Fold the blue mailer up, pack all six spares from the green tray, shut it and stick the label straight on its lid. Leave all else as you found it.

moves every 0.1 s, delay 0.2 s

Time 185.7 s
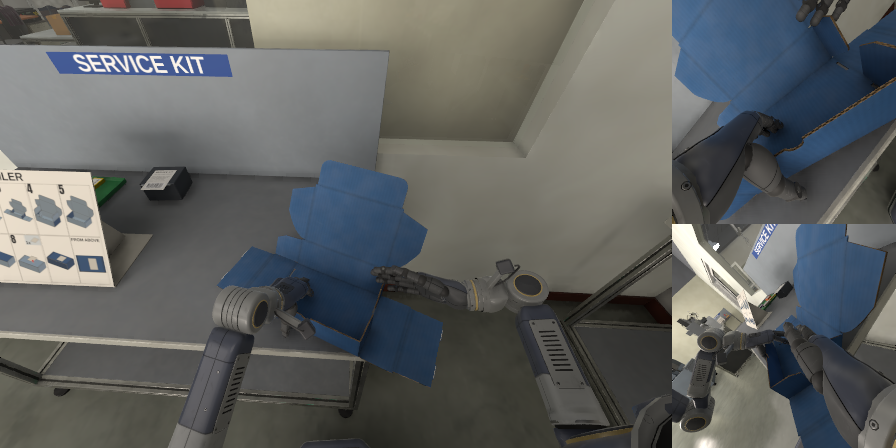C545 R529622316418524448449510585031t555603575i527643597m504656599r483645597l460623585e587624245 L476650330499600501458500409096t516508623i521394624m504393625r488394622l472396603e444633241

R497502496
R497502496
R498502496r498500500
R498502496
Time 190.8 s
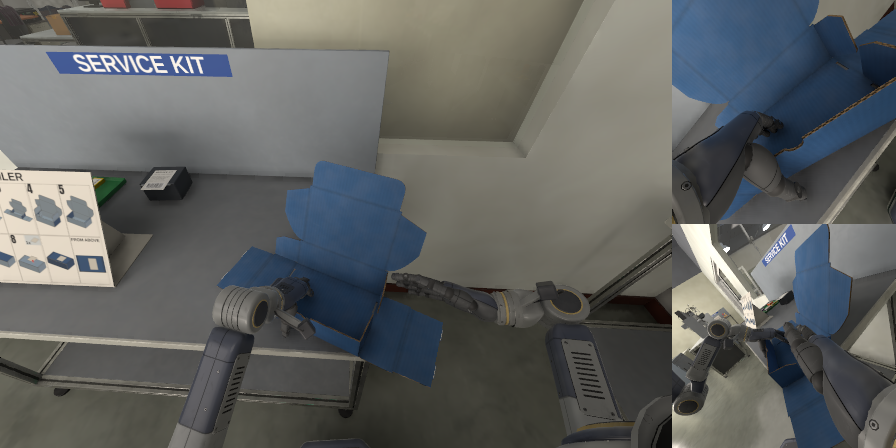C545 R540621308418536455450495586031t555603575i527643597m504656599r482645598l460623585e585624237 L476650330499600501458500409096t516508623i521394624m504393625r488394622l472396603e444633241

R517504495516501498500
R516504495516501498500
R516505495516501498500e497500492
R517506495516500498500e501497490
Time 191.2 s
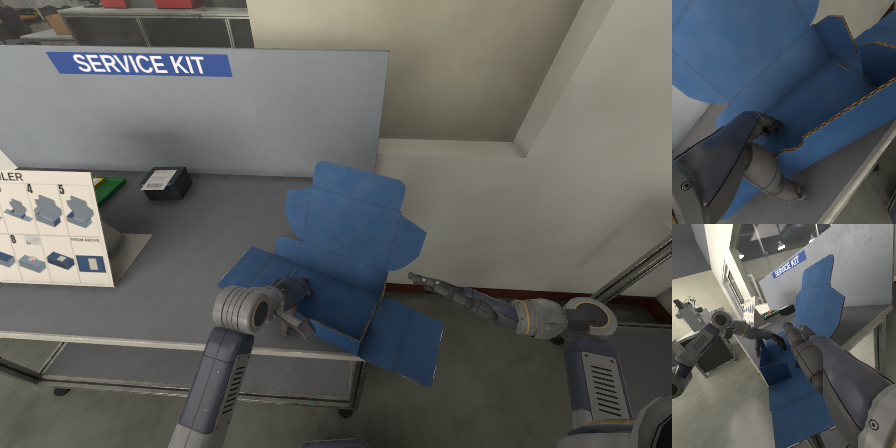C545 R548623307419548466451475584031t555603575i527643597m504656599r482645597l460623585e582625233 L476650330499600501458500409096t516508623i521394624m504393625r488394622l472396603e444633241

R516507494516500498500e500497491
R515509493516501498500e500497489
R515511493516501498500e502496488
R516514493515501498500e503495488
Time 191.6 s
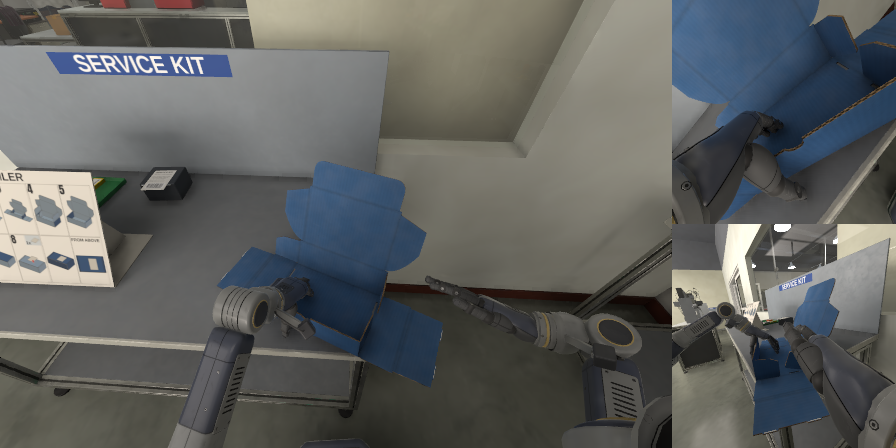C545 R555626305420557481451457576031t555603575i527643597m504656599r482645597l460623585e581624229 L476650330499600501458500409096t516508623i521394624m504394625r488394622l472396603e444633241

R515517492515501498500e500496489 Lm501507503
R514519491516500498500e497499491
R514520492516500498500e499498493
R514522492516501498500e503495492 Lm502507503
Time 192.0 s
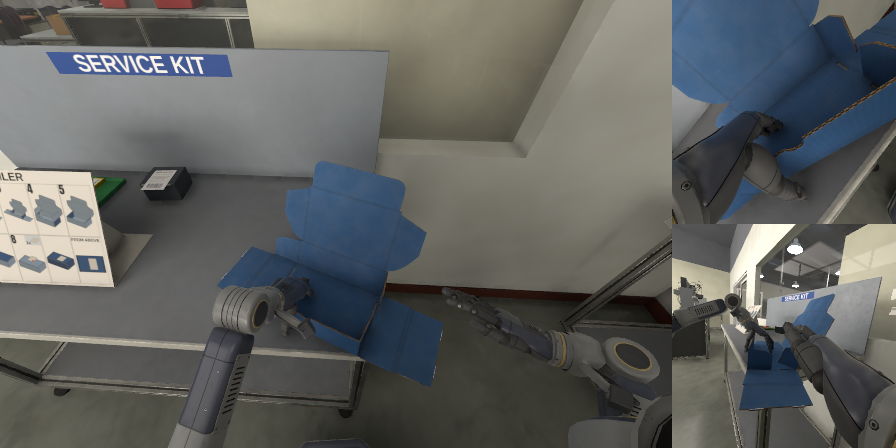C545 R562633302422562497451441564031t555603575i527643597m504656599r482645597l460623585e581623224 L476650330499600501458500409096t516508623i521394624m504394625r488394622l472396603e444633241

R513524492516501498500e506493491
R511527492516501498500e505495494 Lm502507502
R509530493516501498500e506496498
R507533495516500497500e505499503
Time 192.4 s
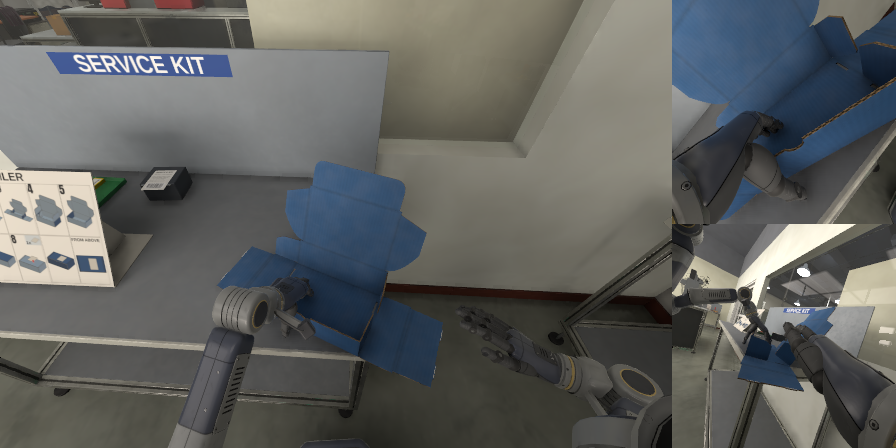C545 R568643299424563513449428548031t555603575i527643597m504656599r482645597l460623585e582621220 L476650330499600501458501409096t516508623i521394624m504394626r488394622l472396603e444633241

R506534496514500497500
R505533498512501498500
R502528499510501498500
R501521499507500498500
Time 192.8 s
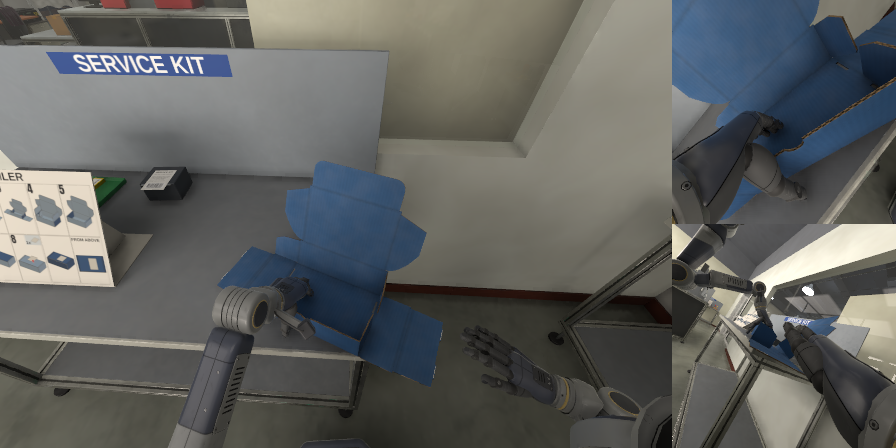C545 R572658297426560529448421531031t555603575i527643597m504656599r482645597l460623585e583621221 L476650330499600501458501409096t516508623i521394624m504394626r488394622l472396603e444633241

R500510499503500499500
hold
R499500501
Lm502507501
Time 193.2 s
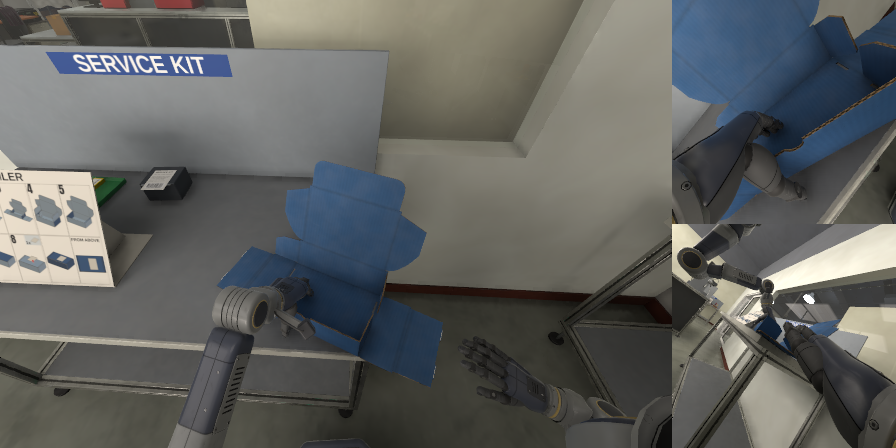C545 R573665296427559535447419525031t555603575i527643597m504656599r482645597l460623585e583622225 L476650330499600501458501409096t516508623i521394624m504394626r488394622l472396603e444633241

hold
Rt502499500i500499501m500498502
Rt517484510i498492510m500494507r500499502
Rt522456528i496479519m500479517r502490510l502497503
Rt503427543i495470523m500465521r504477518l505492509 Lm502507503
Rt461411540m500463516r504472519l509485514
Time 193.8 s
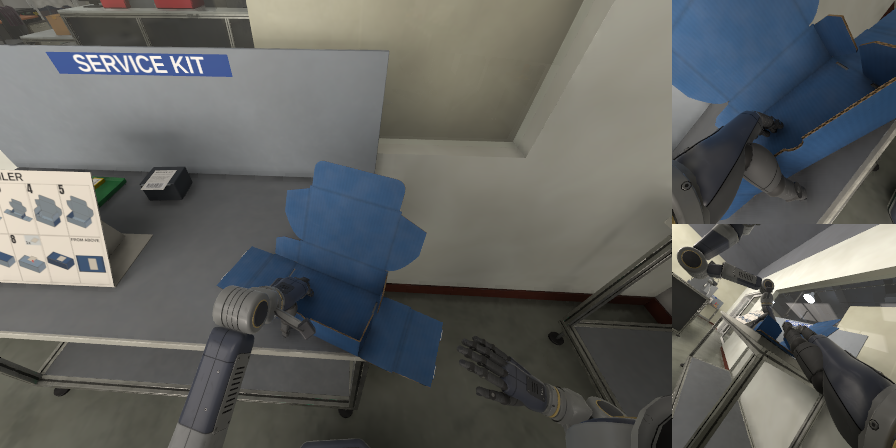C545 R572665297427559534447419525032t560600576i526641599m504653602r482645598l460623585e583622225 L476650330499600501458500409096t516508623i521394624m504393624r488394622l472396603e444633241

Rt441426522i498482509m500476508l510485513
Rt453456505m500486503r502484507
Rt476480497r501490503
Rt492493498
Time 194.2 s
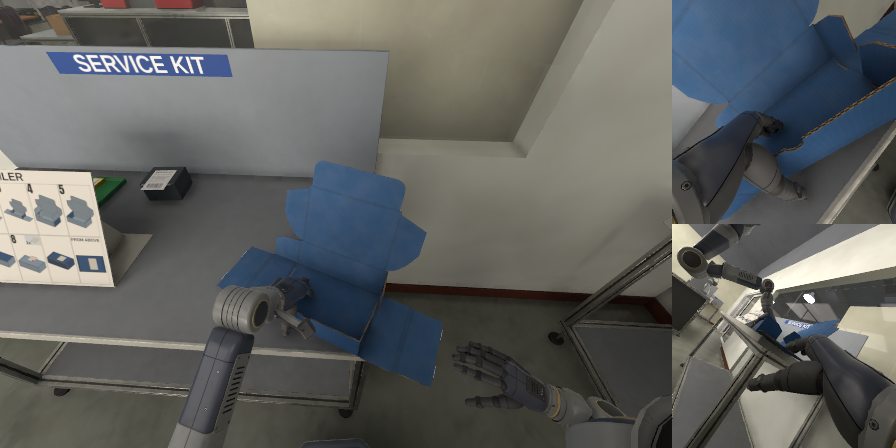C545 R572665297427559534447419525089t540507626i521609623m504613624r486617618l469609599e583622225 L476650330499600501458500409096t516508623i521394624m504393625r488394622l472396603e444633241

hold
Rl501500500
hold
hold
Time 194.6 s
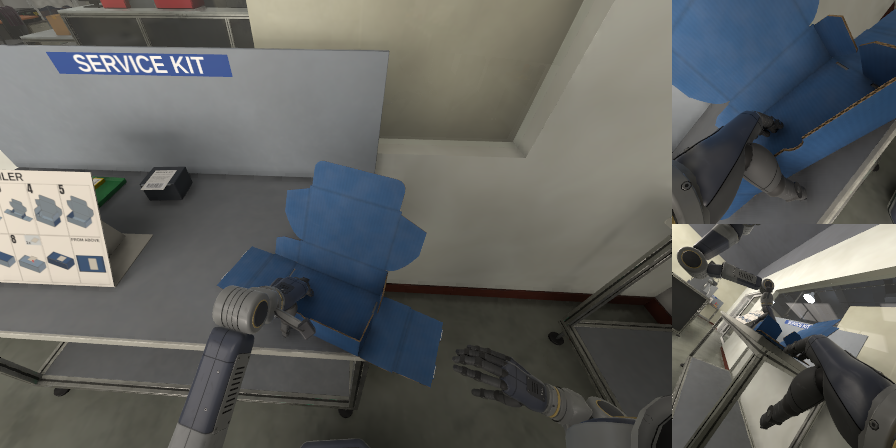C545 R572665297427559534447419525096t515488623i521604625m504606625r487607621l472604602e583622225 L476650330499600501458501409096t516508623i521394624m504394625r488394622l472396603e444633241

hold
hold
Lt501500500m501508503
hold
hold
hold
hold
Lt499500499
Lm502507502
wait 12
Lt501500500
hold
hold
hold
R495503503t500505502i500497501m500495500r500495500l500497502
R489505506t500509502i500493501m500491500r500491500l500494504
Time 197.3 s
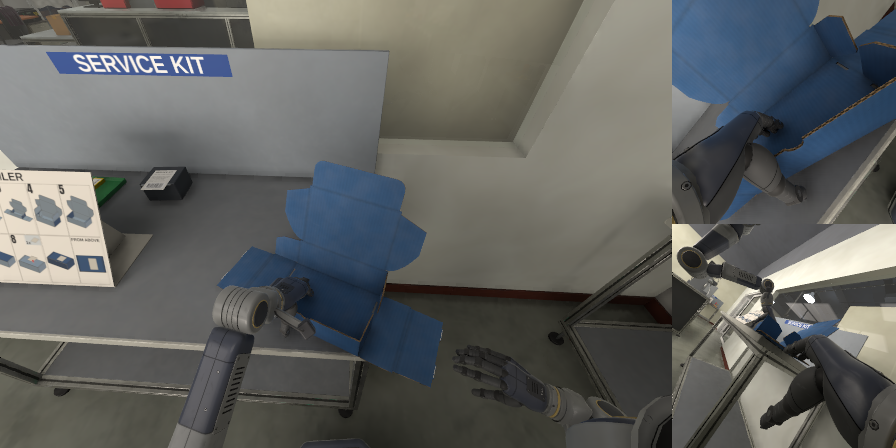C545 R572665297427559534447419525096t515488623i521604625m504606625r487607621l472604602e583622225 L476650330499600501458501409096t516508622i521394624m504394625r488394622l472396603e444633241

R483506508t500510501i500491500m500489500r500489500l500492504
R480506510t500504501i500501500m499500500r500496500l500496502 Lm502507502
R477504512t500517502i500496500m500499500r500498500l500499500
R476500513t500502500i500500499m500495500r500496500l500499500 Lt499500500
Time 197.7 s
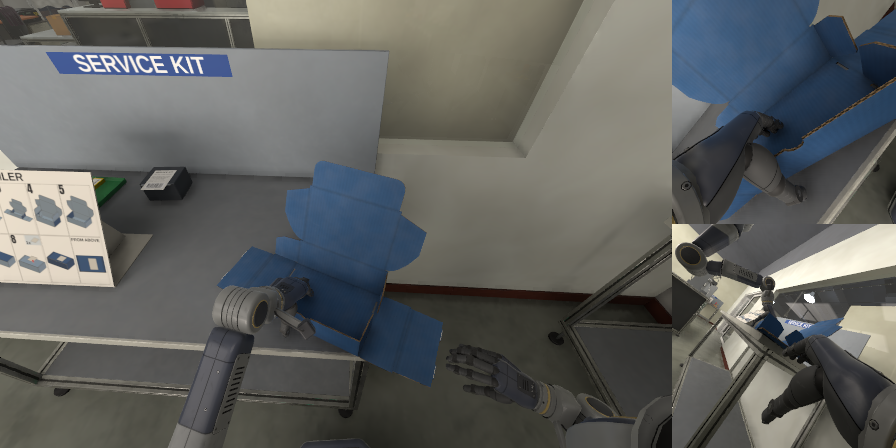C545 R568667299427559534447419525087t515495625i521596627m504598625r487598621l472597606e581623226 L476650330499600501458501409096t516508622i521394624m504394625r488394622l472396603e444633241

R480492511t500501498i500494499m500496500
R485484508500500501500t500493498m500496500
R490478504t500499499l499503499e495499492
R492473502t500508501i500504500m500496500
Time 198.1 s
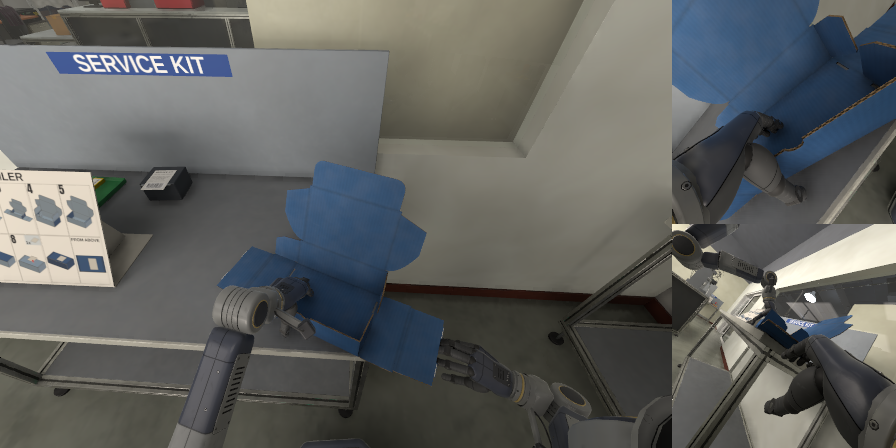C545 R559666304427559534447419525075t515503626i521592628m504594626r487593621l473591608e576626226 L476650330499600501458501409096t516508622i521394624m504394625r488394622l472396603e444633241

R492472502t501521499i500496501m500494499
R491472504501500501500t501527498i500490501m500493499
R489473504t501518498m500496500
R487474504t499482500i500504499m500507501
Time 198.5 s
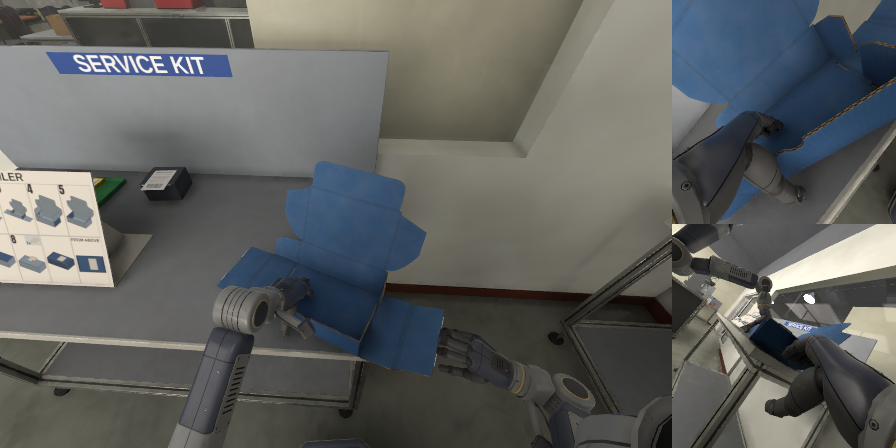C545 R555655305426558534447419525066t516510625i521593627m504588625r487592621l473593608e573626222 L476650330499600501458501409096t515508622i521394624m504394625r488394622l472396603e444633241

R486476506m500510501
R485477507m500510500e499500497
R483478508i500502499m500507499e500500498 Lm502507502
R481479509m500505499e498501500 Lt501500500
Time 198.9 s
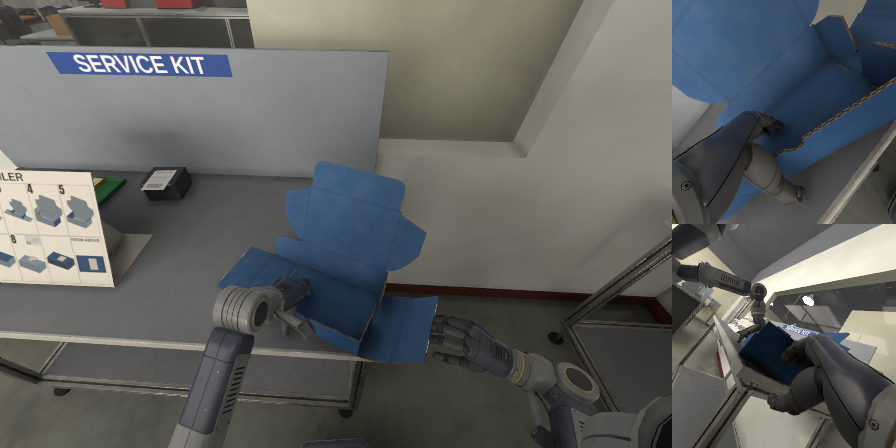C545 R550644308426558535448418524066t515509625i521590626m504589626r487592621l473593608e570626220 L476650330499600501458501409096t515508622i521394624m504394625r488394622l472396603e444633241

R478481510e497501502
R477484511500500499500m500502500
R476487511m500501500
R474489512499500498500m499500500
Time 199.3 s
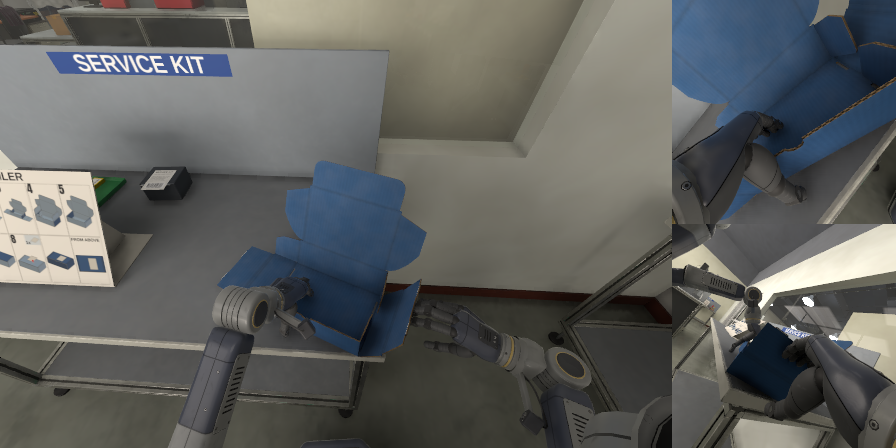C545 R542635311426558534448418524077t515502624i521592625m504595625r487592621l473593608e570626220 L476650330499600501458500409096t516508622i521394624m504393625r488394622l472396603e444633241

R474493513498500497500m500499500
R475495513498500496500t500501500i500499500m500498500
R476497511498500495500t500504500i500497500m500499500e501503508 Lt499500500m501507502
R478499510498500495500t500509500i500494500m500498500r500499500l499500500e502502508
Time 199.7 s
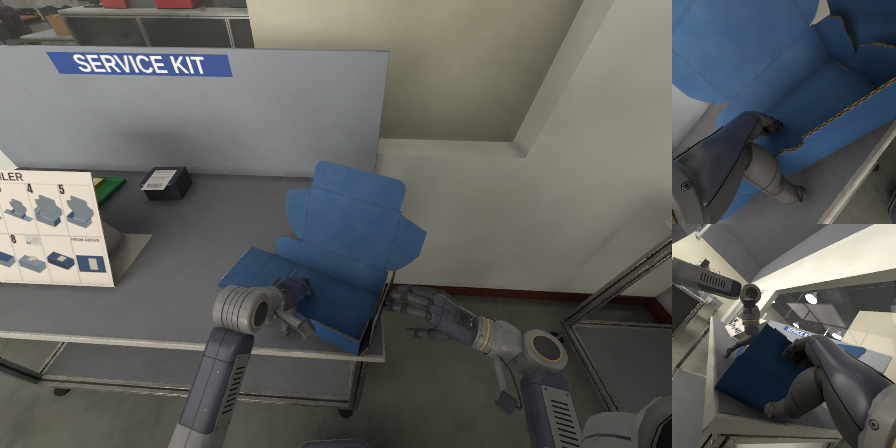C545 R531630317428561533445421526077t515502624i521592625m504594625r487592621l473593608e568627223 L476650330499600501458500409096t516508622i521394624m504393625r488394622l472396603e444633241

R483501508498500495500t499500500i500500501m500498500
R487501506498500495500t500497500i500502500m500500501
R492501503i500505500l500501499
R496501502
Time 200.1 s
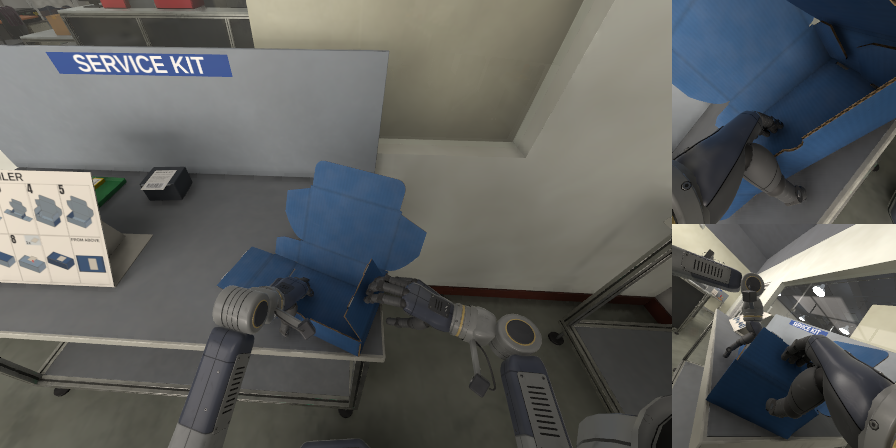C545 R522630321432567531439426528066t515507625i521587626m504590625r488592621l472592608e568628227 L476650330499600501458500409096t515508622i521394624m504393625r488394622l472396603e444633241

Ri500501500
Rm500503500
Ri500499500 Lm502507503
Rm500504500
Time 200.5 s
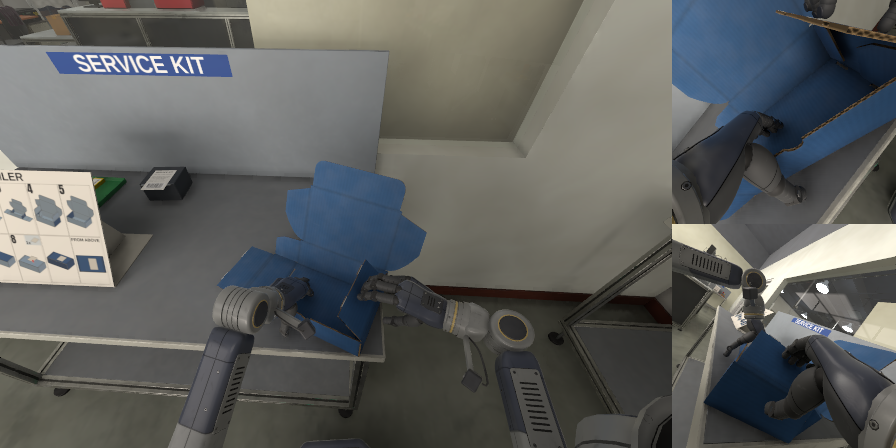C545 R520630322434569530438427529072t515503625i521591626m504589625r488591621l473589609e567629228 L476650330499600501458500409096t515508622i521394624m504393625r488394622l472396603e444633241

hold
hold
Lt501500500
Rm501503501
hold
hold
R499501500m500502501
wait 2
Lt499500500
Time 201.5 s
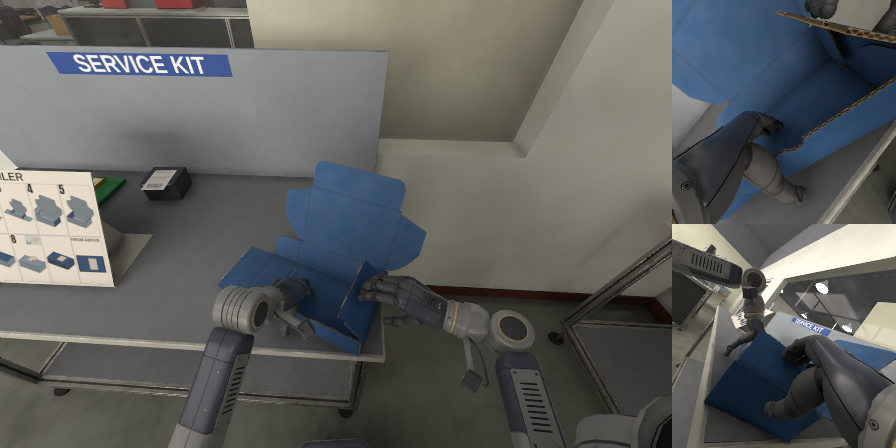C545 R520630322434569531438427529074t515503625i521591626m504592626r488591621l473589609e568629228 L476650330499600501458501409096t516508622i521394624m504393625r488394622l472396603e444633241

Rm500501500
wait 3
Lm502508502
hold
hold
Rm500500499
hold
hold
Lt501500500
hold
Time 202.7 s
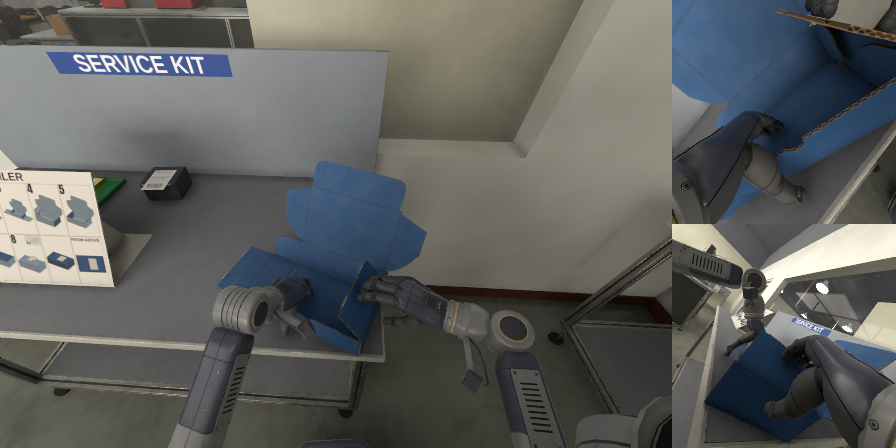C545 R520630322434569530438427529074t515503625i521591626m504592625r488591621l473589609e568629228 L476650330499600501458501409096t516508622i521394624m504394625r488394622l472396603e444633241

Rm500499501
Lm501507502
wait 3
Lt499500500
Rm500499501
Rt500501500
R498501501499500498500t500504500i500498500m500499500
R497502501498501496500t500509500i500496500m500497499r500498500l499502499
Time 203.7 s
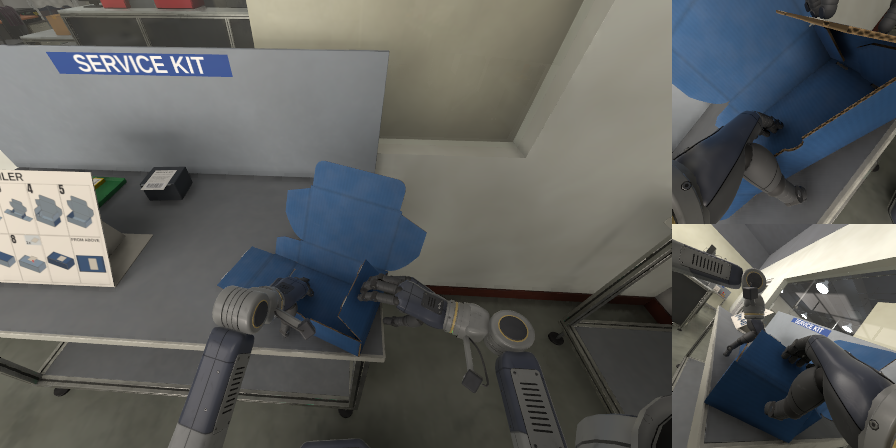C545 R520630322434569531438427529073t515503625i521591626m504591625r488591621l473589609e568629228 L476650330499600501458501409096t516508622i521394624m504393625r488394622l472396603e444633241

R496503501498501495500t501514500i500493500m500495499
R495504502498500495500t500498500i500501500m500498500r500499500
R495504502497500495500t500495500i501500500m500497501r500498500l500502499
R495504502497500494500i500501500 Lm502508502
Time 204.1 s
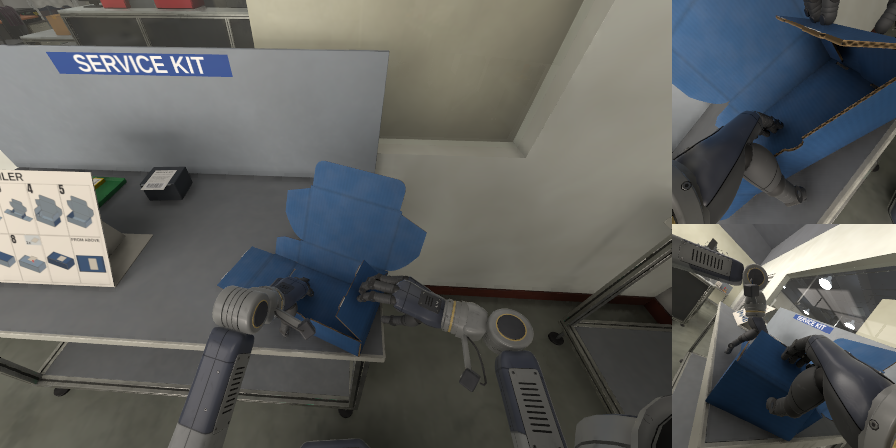C545 R519630322437572530435431530062t515511625i521588625m504590625r488590621l473588609e568629228 L476650330499600501458501409096t515508622i521394624m504393625r488394622l472396603e444633241

R495504503497500493500
R495505503497500493500m500499500r500498500l499502499
R496506502497500492500t500506500i500497500m500499500r500498500l499502499
R496506502496500492500t500515499i500493500m500497500
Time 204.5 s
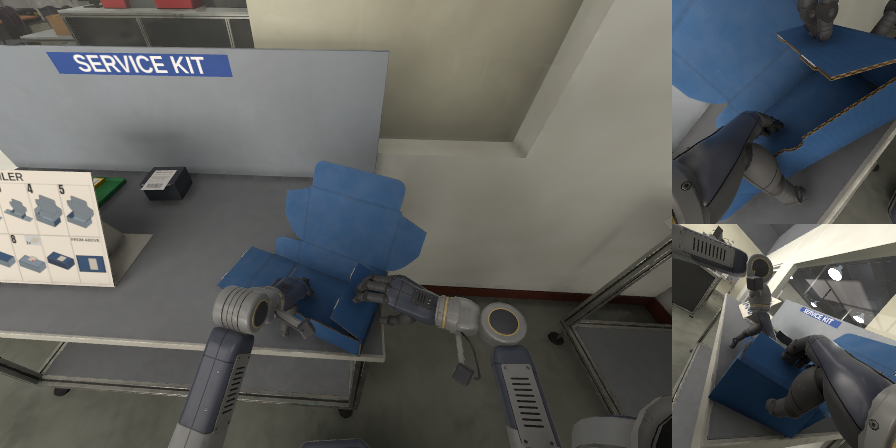C545 R518632322444578527429437533066t515507625i521588625m504588625r488588621l474586610e567630231 L476650330499600501458500409096t515508622i521394624m504393625r488394622l472396603e444633241

R496506502496500493500t501519498i500490500m500495500r500498500l499502499
R497507502496500493500t500496500i500499500m500497501l499503499 Lt501500500
R498507501497500494500r500499500l499503499
Rm500498501
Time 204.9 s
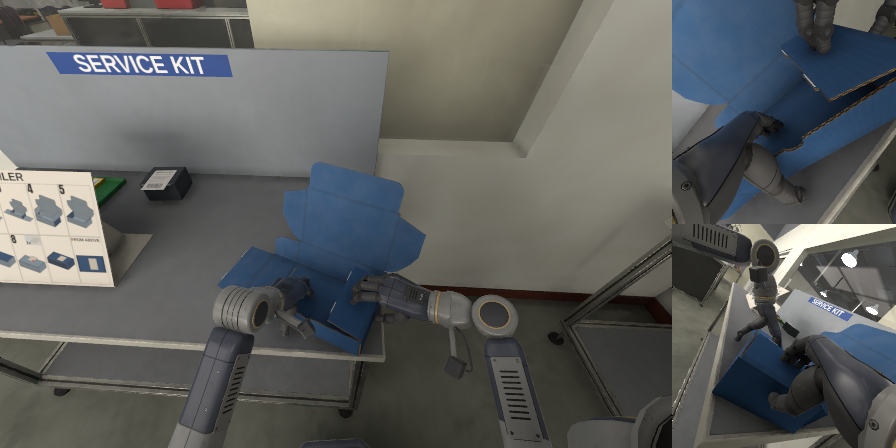C545 R517634323452584523424446536051t515520624i521585626m504587625r488586621l473585610e564631234 L476650330499600501458500409096t515508622i521394624m504393625r488394622l472396603e444633241

Rl499503499
Rm500497501l499504499 Lm502508503
Rl499503499
Rl499504499
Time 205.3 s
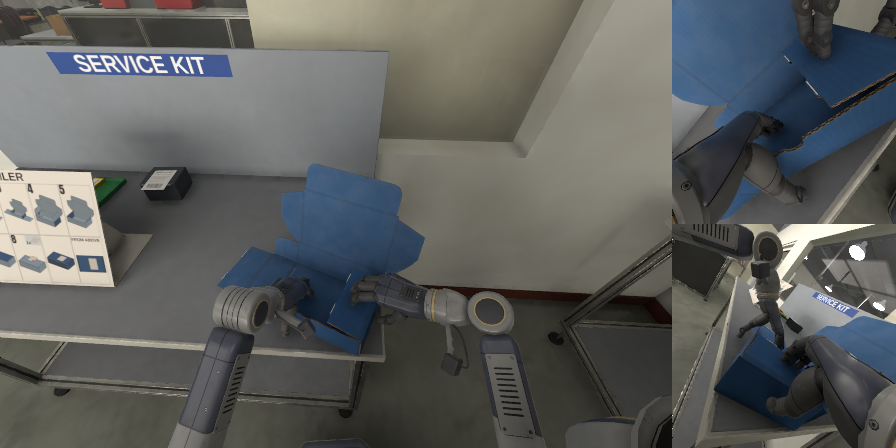C545 R517634323455587522422450537062t515509625i521585625m504586625r488585621l473585610e563631235 L476650330499600501458500409096t516508622i521394624m504393625r488394622l472396603e444633241

Rm500496501
Lt499500500m502509502
Rl500502499
Rl500502499
Rm500496501
Rm500495501l499502499
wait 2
Rm500495500l500503499
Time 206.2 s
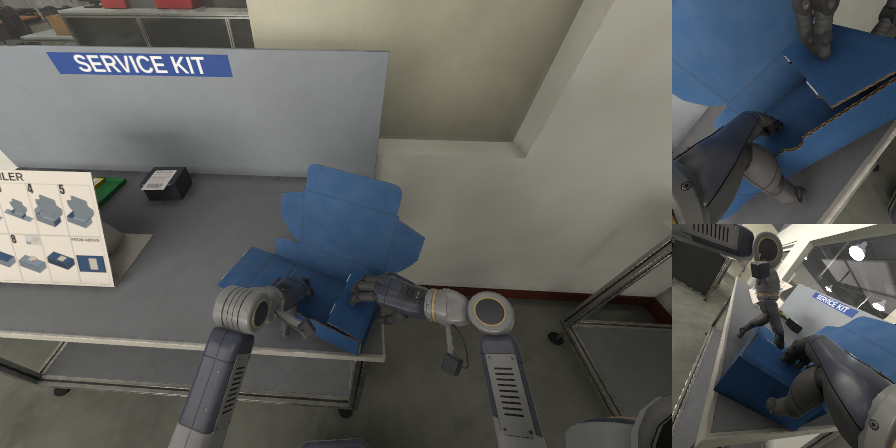C545 R517634323455587522422450537061t515509625i521585625m504586625r488585621l473585610e563631235 L476650330499600501458501409096t515508622i521394624m504393625r488394622l472396603e444633241

hold
Rl500503499
Rl499503499
Lt501500500
Lm501509503
Rm500494501l499503499
Rl499504499
Rm500494500l499503499
Rl499504499
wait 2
Rl500502499 Lm501509502
Rl500502499
Lt499500500
Rl499502499
hold
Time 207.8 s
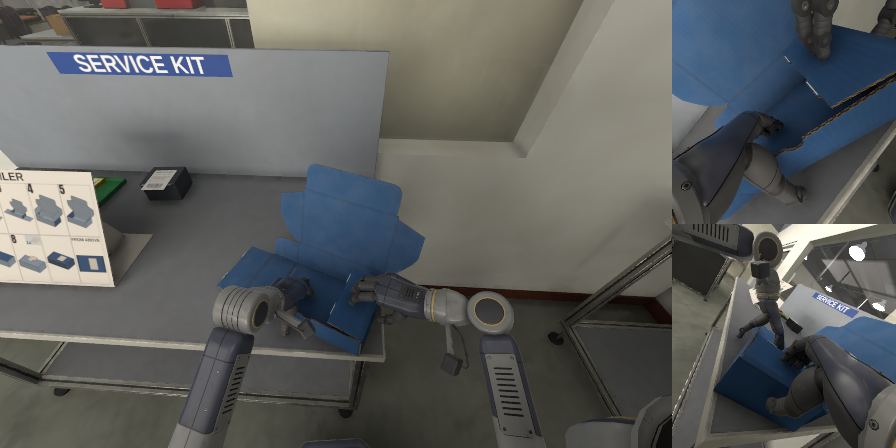C545 R516634323455587522422450537061t515509625i521585625m504585625r488585621l473585610e563631235 L476650330499600501458501409096t516508622i521394624m504394625r488394622l472396603e444633241

hold
Rl500503499 Lm502509502
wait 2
Rm501494501l499504499
Rl499503499
Rl499503499
Rm500493500l499503499
Lt501500500
Rl499503499
Rt500501500i500499500m500494500l500504499
R500505500498500497500m500496500l501498500
R500505499498500496500r500498500l500503499
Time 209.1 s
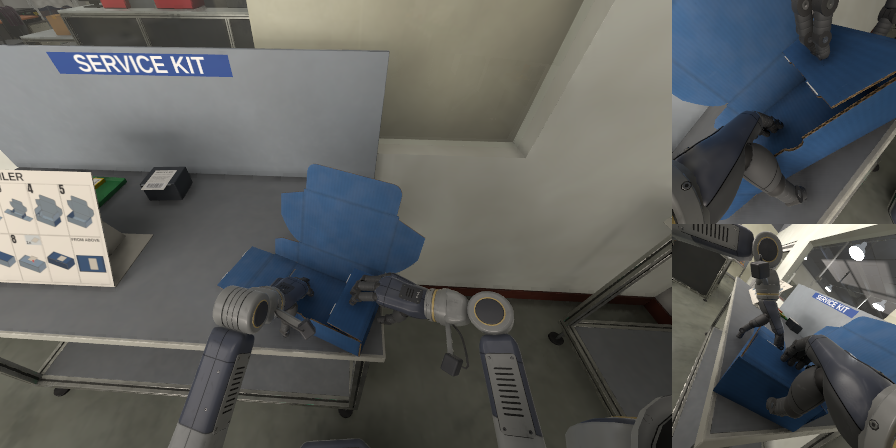C545 R517634323455586522422450537061t515509625i521585625m504585625r488585621l473585610e563631235 L476650330499600501458501409096t516508622i521394624m504393625r488394622l472396603e444633241

R500506500497500495500t500503500i500498500m500498500l499500499e497501505
R499508500496499493500t500509500i500495500m500496500r500497500l499499499e490503509
R499510500495499491500t501517498i500491499m500493499e479504511
R498512500494500490500t501524496i500485499m500490500r500497500l500497500e469504513
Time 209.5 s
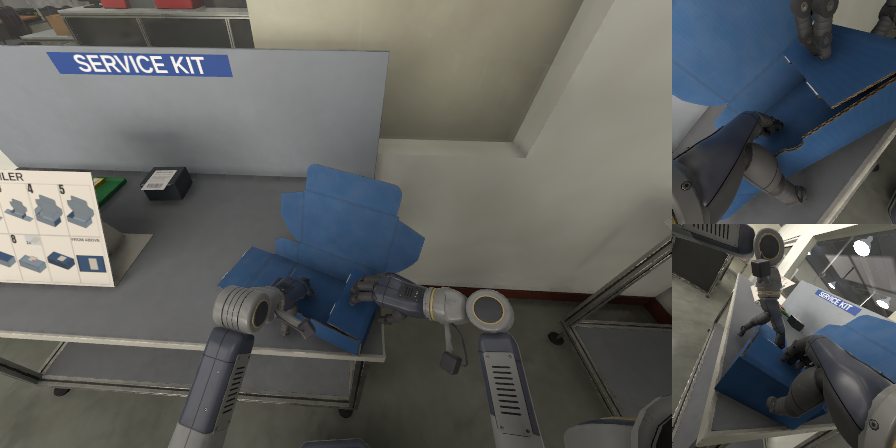C545 R517634323458589521420454538060t515511625i521585625m504587625r488584621l473586610e562632236 L476650330499600501458501409096t516508622i521394624m504393625r488394622l472396603e444633241

R500501501501500502500t501519496i500483499m501488500e509499496
R501502501t501511497i500484499m501488500r500493500l500493500e524497491 Lt499500500
Rt500508498i500489499m500491499r500491500l500491500e509498497
Rt499502500i500494500m500495500r500491500l500491500
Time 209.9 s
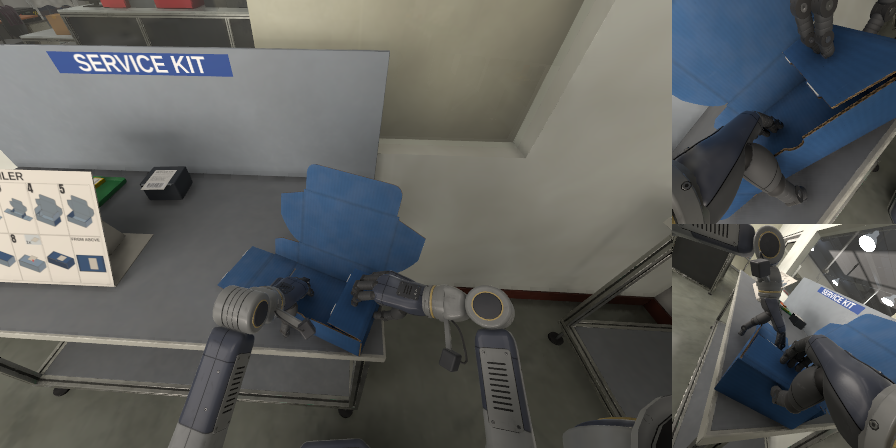C545 R517633323459589521420454538037t516526623i521577625m504579625r488581621l473582609e558633238 L476650330499600501458501409096t516508622i521394624m504393625r488394622l472396603e444633241

Rt499499501i500496500m500496500
Rl500498500
Rt499488501i500505500m500504500r500510500l500509500
Rt499486500i500507500m500505500r500510500 Lm501510502
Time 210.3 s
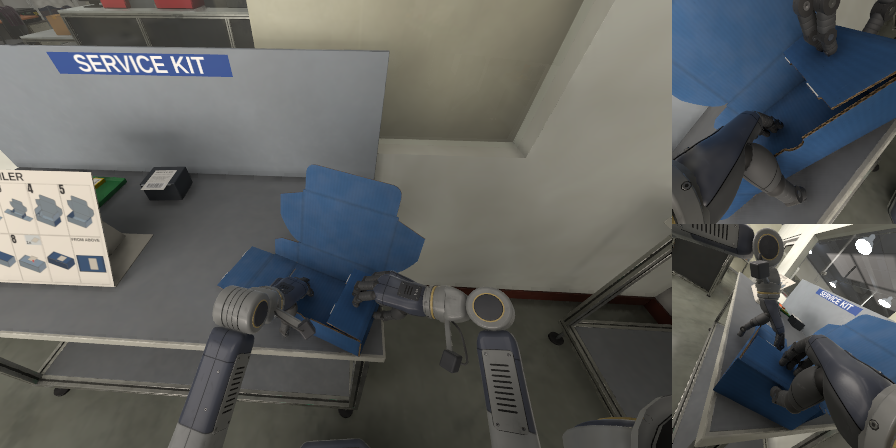C545 R517633323459589521420454538037t516524624i521575625m504576625r488571621l472572609e560632237 L476650330499600501458501409096t515508622i521394624m504393625r488394622l472396603e444633241

Rt499488500l500508500
Rt500497500m500504501 Lm501510503
Rt500501500i500499500 Lt501500500
Rt500502500
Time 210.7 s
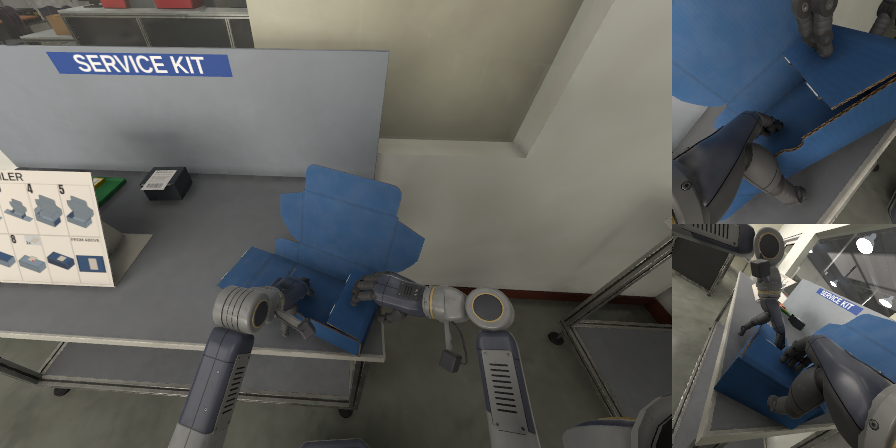C545 R517634323459589521419454538054t515511624i521581625m504580624r488580621l472582610e560632237 L476650330499600501458501409096t515508622i521394624m504394625r488394622l472396603e444633241

Rm500502502
Rt500501500
hold
Rm500501501
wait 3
Rm500500501
hold
Lm502509502
hold
Rt500501500i500499500m500499501r500499500
Rt500505500i500495500m500495500r500495500l500496500
R498503501499500499500
R498504501t500501500i500499500m500498500l500496500
R499505501t501511498i500495499m500496499
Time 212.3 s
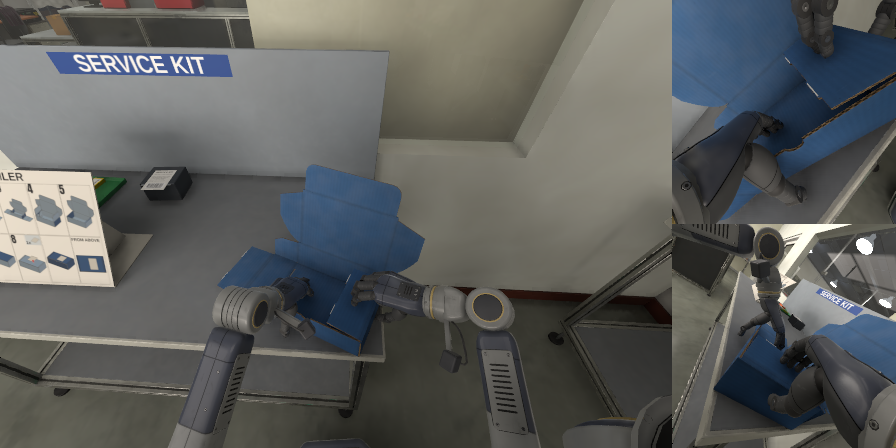C545 R517633323459589521419454538050t515515624i521579625m504580626r488579621l472581610e560632237 L476650330499600501458501409096t516508622i521394624m504394625r488394622l472396603e444633241

R499505501t502521496i500489499m500493499 Lt499500500
Rt502526493i500486497m500491498
Rt501516497i500489499m500493499r500496500l500496500
Rt500508499i500492499m500494500r500495500l500495500
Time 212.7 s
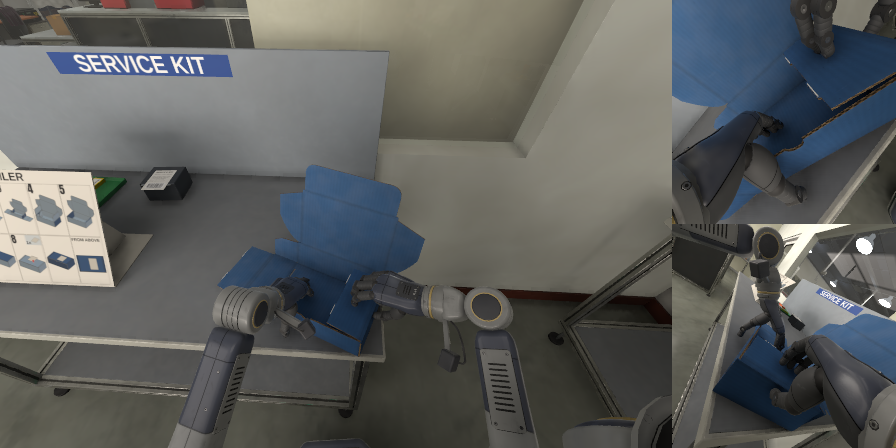C545 R516633323459589521420454538040t516523623i521576625m504578625r488576621l472578610e559632238 L476650330499600501458501409096t516508622i521394624m504393625r488394622l472396603e444633241

Rt500501500i500496500m500497500
Rt500502500
Rt500502500
Rt500501500i500498500
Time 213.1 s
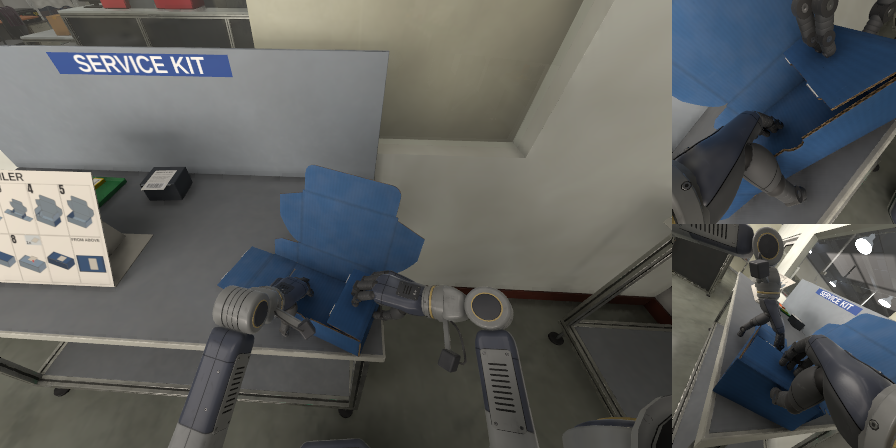C545 R516633323459589521420454538039t515522624i521575625m504577625r488571621l472573610e559632238 L476650330499600501458501409096t515508622i521394624m504393625r488394622l472396603e444633241

Rt500499500m500498500
Ri500499500
Rt500499500m500499500 Lt501500500
Ri500498500m500498500r500498500l500498500
Lm501510502
hold
hold
Ri500499500
hold
Lm502510503
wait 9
Lt499500500
hold
hold
L500503496496501501500
L499494495497500500500
L497484496t500502501m501509501
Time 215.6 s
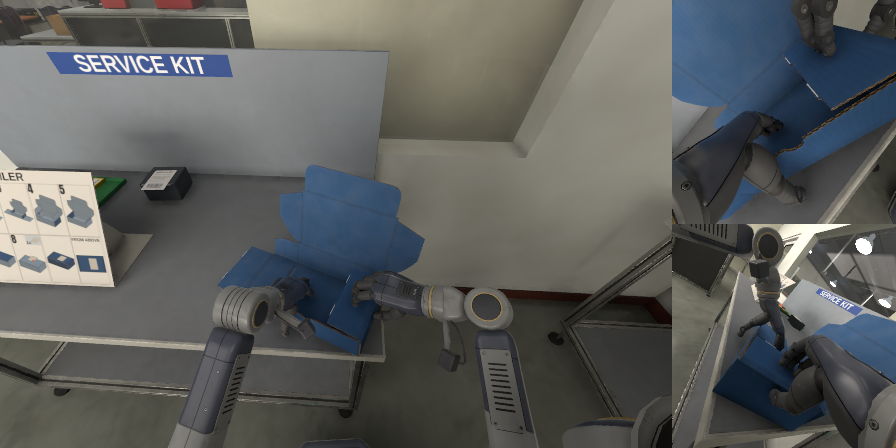C545 R516633323459589521420454538040t515521624i521575625m504576625r488569621l472571610e559632238 L476650330499600501458501409096t515508622i521394624m504393626r488394622l472396603e444633241

L495476499498500499500t500501502i500503501m499501499r500503500l500501501
Ri500498500 L492470504498499497500m499495498
L488467508496499495500t500495501i500503501m499498498r500504500l500503502
L482468513494498492500t500494502i500503501m499498499r500505500l500503502
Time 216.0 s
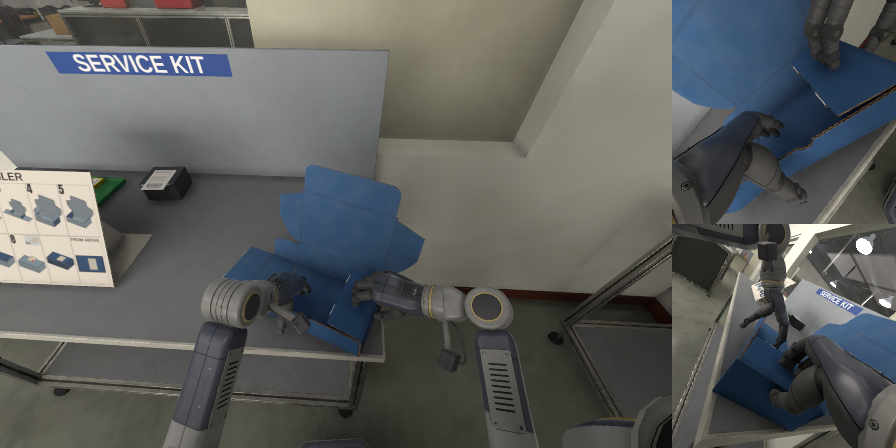C545 R516633323459589520420454538040t515521624i521575625m504576625r488569621l472571610e559632237 L474642328500600499458499409096t515511623i521395625m505403627r488395622l472397603e444633244

L478473518493497490500t500487503i500507502m499503500r500506500l500505503
L477481523493496489500t500496500i500505500m500504500r500505500
Ri500499500 L477489526493496488500t500499499i500506500r500505500l500504502
L477494528492496486500i500501499m500504500l500502501
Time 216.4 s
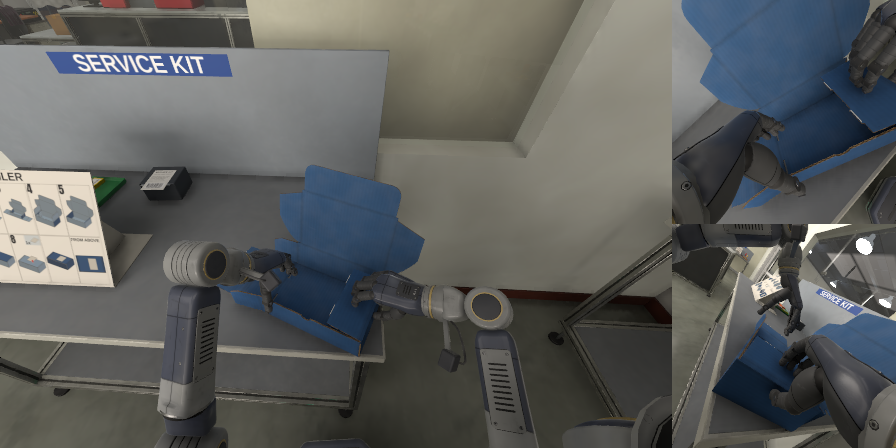C545 R516633323459589520420454538040t515520624i521575625m504576625r488569621l472571610e559632237 L467628335513599491461496408085t515501626i521401626m504401626r488402622l472402606e443631260

L478495530492495486500t500500499i500502499m500505500r500505500l500503501
L478496530493495487500t500497500i500503500l500503501
L479498529493496487500t500496500i500504500m500505500r500505500l500503501
L484502531493496487500t500496500i500505500m500504500l500502501
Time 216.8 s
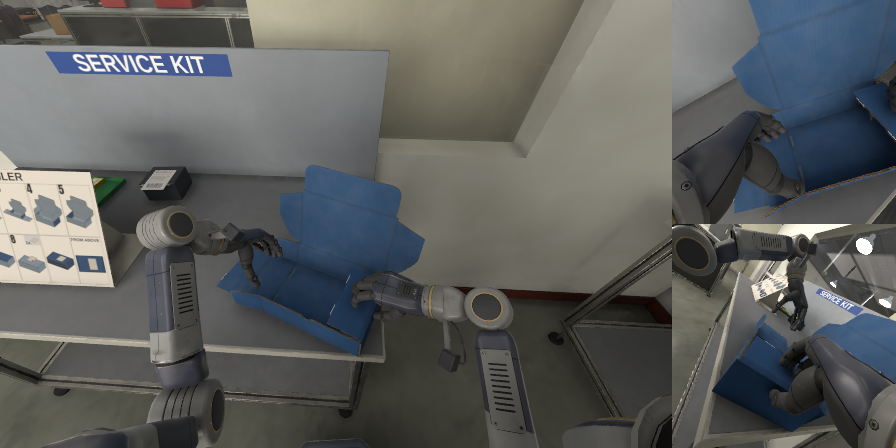C545 R516633323459589520420454538040t515520624i521574625m504576625r488569621l472571610e559632237 L458625347534592480467492406080t515501625i521406625m504407626r488407622l473406608e440626274

L489505533493495487500t500496500m500505500r500504500l500504501
L495509534492495487500t500496500i500504500
L498511534493495487500t500496500i500505500m500504500r500504500l500504500
L501513530494496489500t500496500l500502500
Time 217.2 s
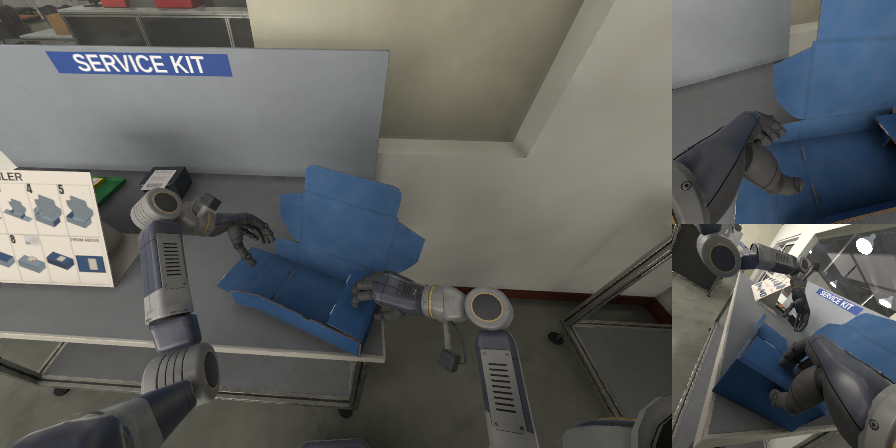C545 R516633323459589520420454538040t515520624i521574625m504576625r488569621l472571610e560632237 L452626361553580473470487405069t515496625i521411625m504413626r488412622l473411609e436619285

L504513525495496491500t500499500i500501500m500501500
L509512518497497494500t500490500i500504500m500503500
L513512511498498497500t500498500i500502500m500502500r500502500l500501500
L515512503t500496500i500503500m500502500
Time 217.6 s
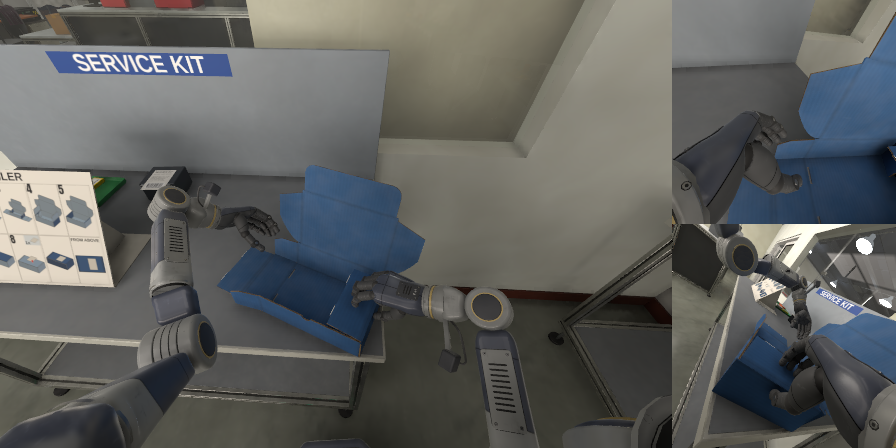C545 R516633323459589520420454538040t515520624i521574625m504576625r488569621l472571610e560632237 L454630374567567468473483405062t515492625i521415625m504416626r488415622l473413609e435611294

L514512498t500491499i500507499m500505499r500503500l500503500
L513512495t500498500i500501500m500501500l500502500
L513513494t500493499i500504500m500503500r500502500l500502500
Rt500501500 L512512495t500503500i500499500m500499500l500501500
